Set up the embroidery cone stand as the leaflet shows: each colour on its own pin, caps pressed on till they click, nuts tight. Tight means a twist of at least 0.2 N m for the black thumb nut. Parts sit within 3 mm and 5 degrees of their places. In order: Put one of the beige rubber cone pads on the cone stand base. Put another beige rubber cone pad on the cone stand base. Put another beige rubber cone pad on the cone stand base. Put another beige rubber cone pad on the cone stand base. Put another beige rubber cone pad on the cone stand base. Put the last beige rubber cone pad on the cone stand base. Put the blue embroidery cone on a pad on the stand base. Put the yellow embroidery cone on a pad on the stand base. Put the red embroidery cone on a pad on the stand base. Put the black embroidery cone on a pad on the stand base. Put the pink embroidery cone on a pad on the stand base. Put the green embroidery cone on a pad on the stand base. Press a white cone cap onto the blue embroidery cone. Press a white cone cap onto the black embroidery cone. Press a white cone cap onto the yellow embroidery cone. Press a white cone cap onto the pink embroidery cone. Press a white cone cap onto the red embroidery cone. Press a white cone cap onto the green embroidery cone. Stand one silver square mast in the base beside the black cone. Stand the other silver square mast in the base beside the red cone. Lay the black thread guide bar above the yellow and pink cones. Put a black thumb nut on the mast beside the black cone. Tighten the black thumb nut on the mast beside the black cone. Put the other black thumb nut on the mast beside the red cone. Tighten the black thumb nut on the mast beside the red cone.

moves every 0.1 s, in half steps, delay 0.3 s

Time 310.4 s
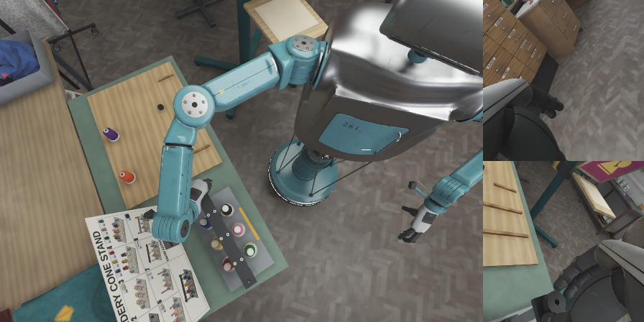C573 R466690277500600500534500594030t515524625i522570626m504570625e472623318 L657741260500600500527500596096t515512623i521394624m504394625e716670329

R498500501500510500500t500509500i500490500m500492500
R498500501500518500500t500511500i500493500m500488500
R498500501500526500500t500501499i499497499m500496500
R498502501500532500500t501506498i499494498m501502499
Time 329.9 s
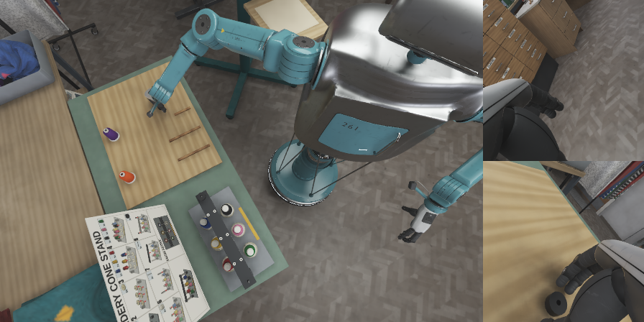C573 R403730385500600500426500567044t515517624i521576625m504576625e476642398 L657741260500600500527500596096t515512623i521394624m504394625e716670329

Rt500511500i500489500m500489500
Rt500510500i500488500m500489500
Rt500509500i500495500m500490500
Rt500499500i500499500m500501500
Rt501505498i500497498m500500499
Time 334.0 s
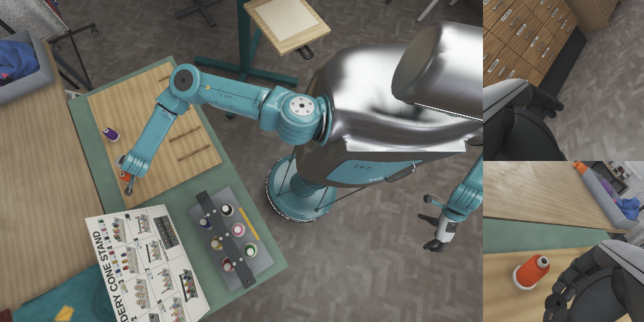C573 R397712305500600500411500545020t515529624i521563625m505564625e465637344 L675741252500600500501500600096t515512623i521394624m504394625e714670334

R562472451500464500500
R571478443500464500500t501513497i499490497m500495498
R574480439500462500500e509496516
R574480439499462498500e507500512
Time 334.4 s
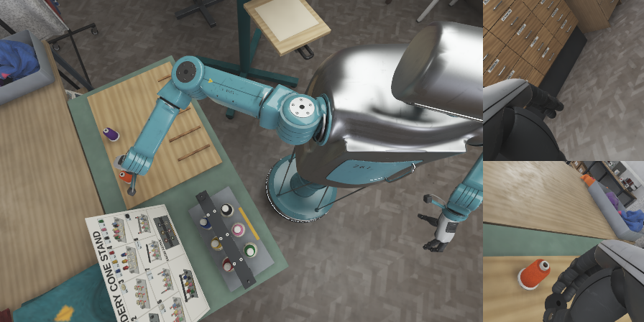C573 R400706302500600500407500537020t515529624i521563625m505564625e468635349 L675741252500600500501500600096t515512623i521394624m504394625e714670334

R576482438499462498500t501514496m500495498
R576484438499462498500
R574484439499462498500
R574482439499462498500
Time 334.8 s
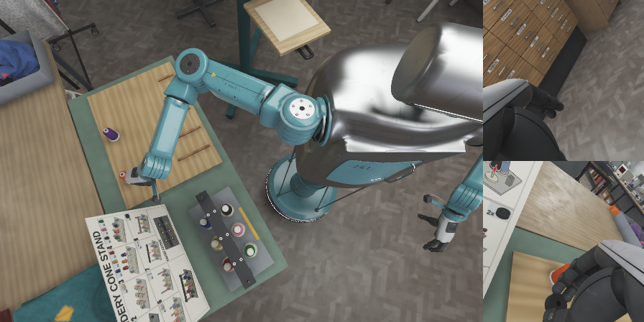C573 R417700288500600500400500507019t515529624i521563625m504564625e470633352 L675741252500600500501500600096t515512623i521394624m504394625e714670334

R574480439500462500500
R573478437502462499500e488502477
R573476437502462499500
R573476437499462498500
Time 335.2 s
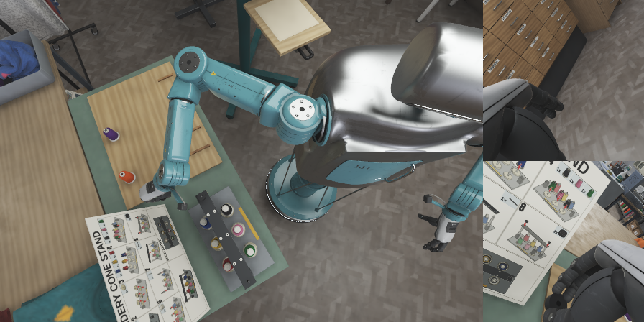C573 R433696275500600500402500479019t515529624i521563625m504564625e469631352 L675741252500600500501500600096t515512623i521394624m504394625e714670334

R572480440499462498500
R569482439499462498500
R569482439500462500500
R569480439500462500500
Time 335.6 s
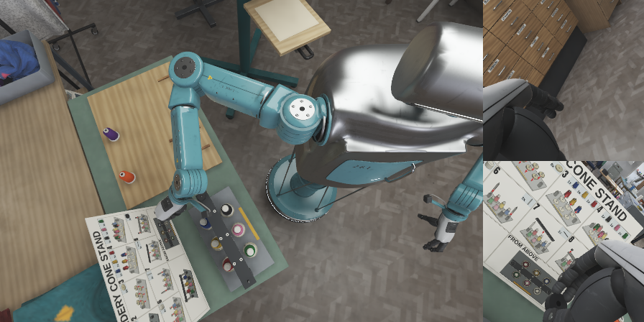C573 R448692262500600500412500453019t515529624i521563625m504564625e466631346 L675741252500600500501500600096t515512623i521394624m504394625e714670334

R570480441499462498500
R571478443499462498500e486506447
R573476442500464500500
R574476439500464500500
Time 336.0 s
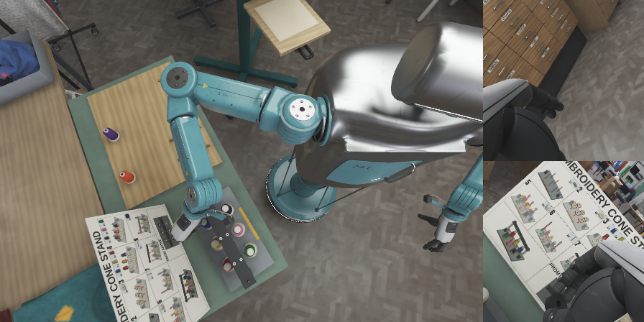C573 R461688251499600500426500433019t515529624i521563625m504564625e462630337 L675741252500600500501500600096t515512623i521394624m504394625e714670334

R574478439499462498500
R572478440499462498500
R570478441498462501500
R571478443498462501500
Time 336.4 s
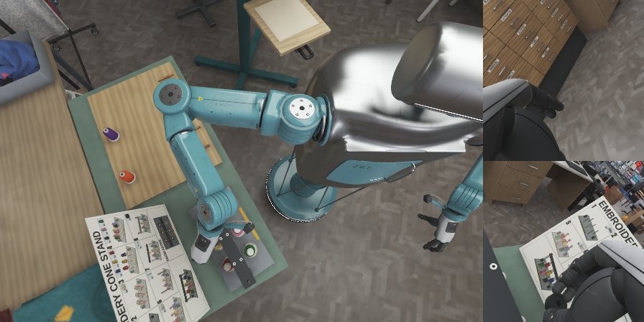C573 R478683237500600501450500413019t515529624i521563625m504564625e459630324 L675741252500600500501500600096t515512623i521394624m504394625e714670334

R571480443499462498500
R567484444499462498500
R551504458500466500500
R533528475500470500500
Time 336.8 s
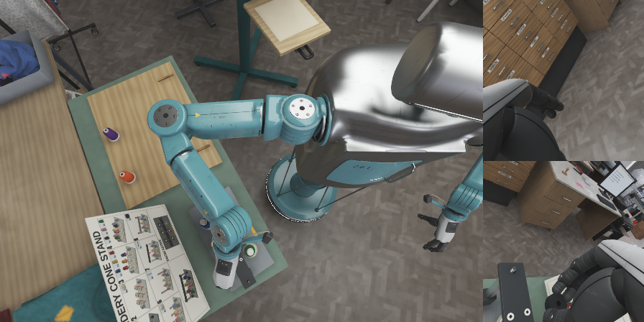C573 R493678224499600500476500403019t515529624i521563625m504564625e458629309 L675741252500600500501500600096t515512623i521394624m504394625e714670334

R516540491499482498500
R504536498
R500522500500498500500
hold
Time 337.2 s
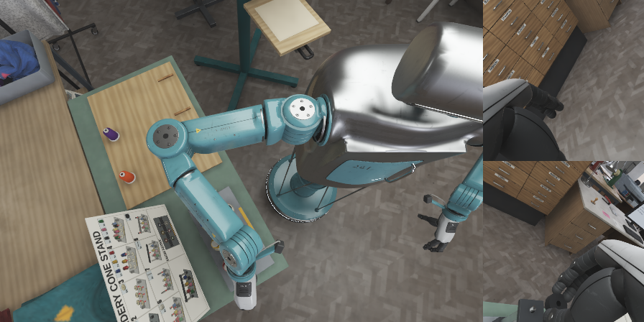C573 R504678215500600500498500400019t515529624i521563625m504564625e460628297 L675741251500600500501500600096t515512623i521394624m504394625e714670334

hold
hold
R500502500
R502508499
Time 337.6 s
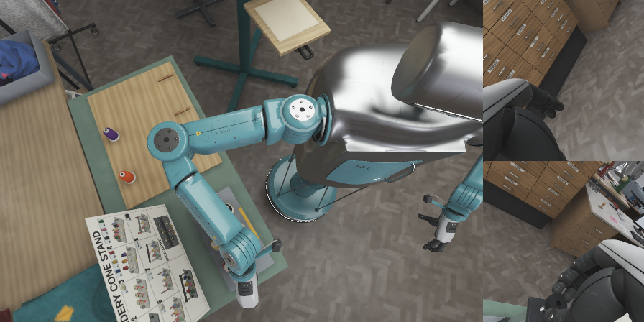C573 R505684215500600500505500400019t515529624i521563625m504564625e460629297 L675741252500600500501500600096t515512623i521394624m504394625e714670334

R504512498
R503512497
R503510497
R501510497
R499510498
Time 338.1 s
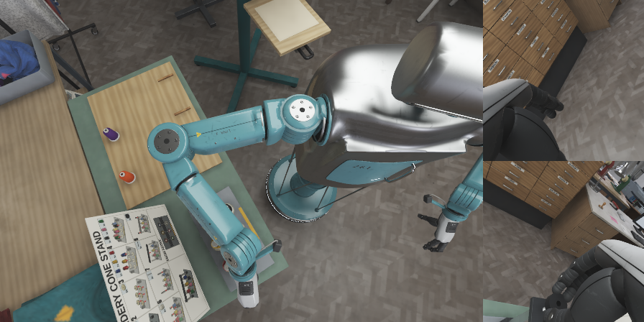C573 R506686214500600500505500400019t515529624i521563625m504564625e460629297 L675741252500600500501500600096t515512623i521394624m504394625e714670334

R500510500
R500512500
R500512500
R499508498
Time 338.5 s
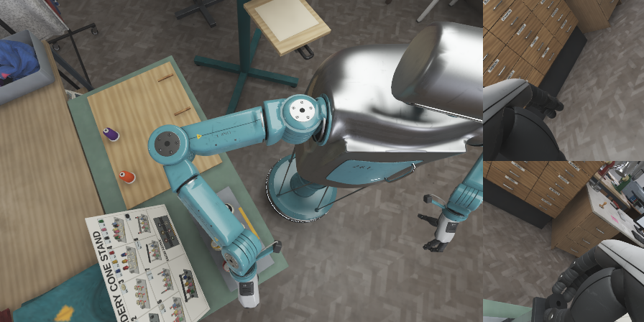C573 R506688214500600500505500400019t515529624i521563625m504564625e460630296 L675741252500600500501500600096t515512623i521394624m504394625e714670334

R500500500
hold
hold
hold
hold
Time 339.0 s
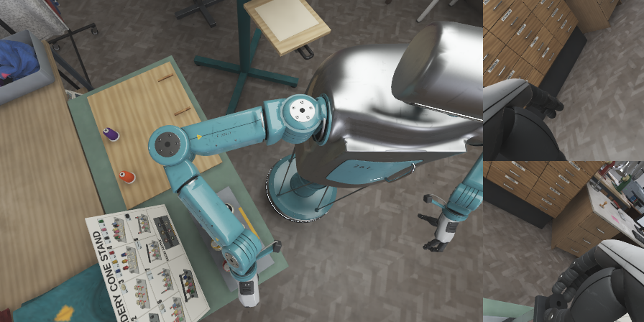C573 R506689214500600500505500400019t515529624i521563625m504564625e460630295 L675741252500600500501500600096t515512623i521394624m504394625e714670334

hold
Rt500513496i499492497
Rt500506499i500496499m500498499
Rt500499500i500501500m500501500
hold
Rt500498500i500502500m500502500
Rt500498500i500502500m500502500
Rt500496500i500504500m500504500
Rt500491500i500510500m500509500
Rt500493500
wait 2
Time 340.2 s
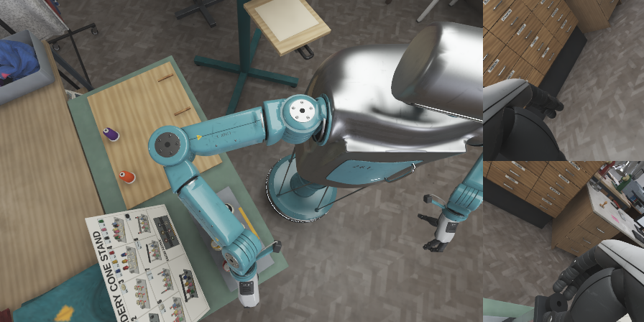C573 R506689214500600500505500400028t515525624i521567625m504568625e460630295 L675741252500600500501500600096t515512623i521394624m504394625e714670334

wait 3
R496502502500504500500t501505500i500496500m500497500
R494502501500510500500t501510500i500491500m500491500
R496502500500518500500t500512500i500488500m500489500
R501500497500524500500t500511500i500488500m500489500
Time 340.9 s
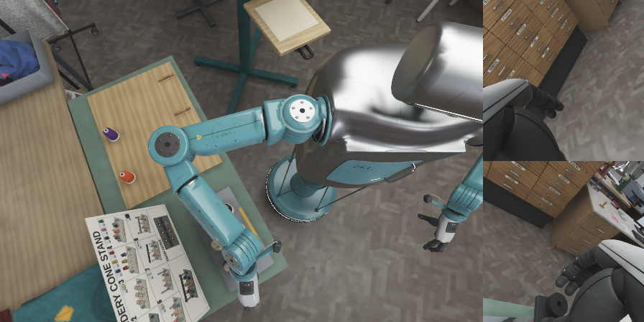C573 R506689214500600500505500400041t515519624i521575625m504575625e460630295 L675741252500600500501500600096t515512623i521394624m504394625e714670334

R502502499498532501500t500505500i500494500m500495500
R502502499498540501500t501504499i499498499m500502500
R500504500500562500500t503511496i499495497m500501499
R502502499502584499500t503515495i499492497m501499499
